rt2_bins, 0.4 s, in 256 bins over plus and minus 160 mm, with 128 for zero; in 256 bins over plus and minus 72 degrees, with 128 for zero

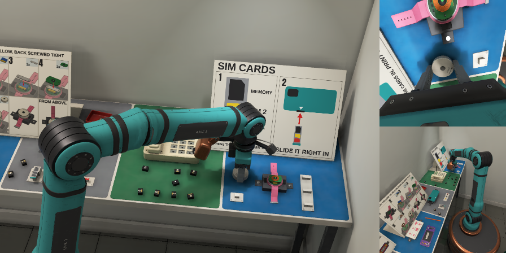R 632 -310 20, 0 0 -100, -91 -41 0, 49. Camera -457 -722 1312, 63 35 -69, 50 -86 2

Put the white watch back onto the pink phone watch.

0 128 126 139 128 128 114 156
